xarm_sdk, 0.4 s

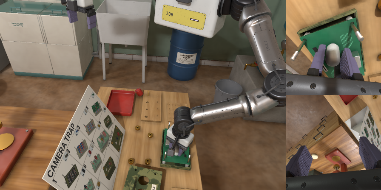R 410 -300 472, 0 0 -100, 0 100 0, 94. L 450 212 69, 0 0 -100, -8 -100 0, 32. Base. Camera 1013 372 803, -67 -40 -63, -55 84 4
right.set_servo_cartesian([409.5, -299.6, 472.2, -180.0, 0.0, -180.0])
right.set_gripper_position(850)
left.set_servo_cartesian([449.8, 211.9, 69.0, -180.0, 0.2, -4.9])
left.set_gripper_position(288)
base.move(0.0, 0.0, 0.0)

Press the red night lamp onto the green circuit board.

right.set_servo_cartesian([409.5, -299.6, 472.0, -180.0, 0.0, -180.0])
left.set_servo_cartesian([448.5, 207.3, 115.1, -180.0, -0.4, -3.4])
left.set_gripper_position(450)
base.move(-0.2, -0.2, 0.0)
